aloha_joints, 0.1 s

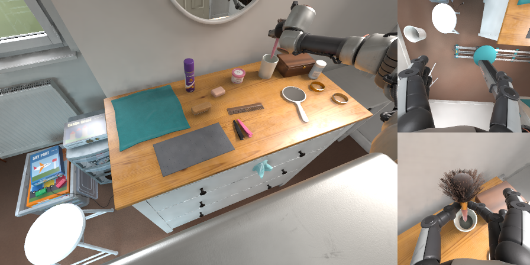R joints 84 61 -102 74 40 -42 163, 774 -662 211, 69 -39 -61, -50 -87 0, 10, tips 0 -14 145, 23 80 144, 0 14 146, -23 80 144. L joints 22 118 -7 120 -59 91 -67, 324 429 388, 0 0 -100, 0 -100 0, 126, tips 0 76 145, 23 -74 147, 0 -74 147, -23 -74 147. Torso joints 871. Base. Head -20 55. Camera 117 -25 630, 54 -20 -82, -35 -94 0
[0.383, 2.062, -0.127, 2.091, -1.033, 1.585, -1.174, 1.00, 0.000, 0.076, 0.145, 0.023, -0.074, 0.147, 0.000, -0.074, 0.147, -0.023, -0.074, 0.147, 1.472, 1.067, -1.788, 1.283, 0.695, -0.733, 2.845, 0.08, 0.000, -0.014, 0.145, 0.023, 0.080, 0.144, 0.000, 0.014, 0.146, -0.023, 0.080, 0.144, 0.871, 0.000, 0.000, 0.000, -0.356, 0.959]

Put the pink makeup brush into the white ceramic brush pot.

[0.383, 2.063, -0.126, 2.091, -1.031, 1.586, -1.174, 1.00, 0.000, 0.076, 0.145, 0.023, -0.074, 0.147, 0.000, -0.074, 0.147, -0.023, -0.074, 0.147, 1.315, 1.052, -1.659, 1.250, 0.604, -0.708, 2.876, 0.00, 0.000, -0.009, 0.143, 0.023, 0.080, 0.144, 0.000, 0.005, 0.143, -0.023, 0.080, 0.144, 0.870, 0.000, 0.000, 0.000, -0.355, 0.959]
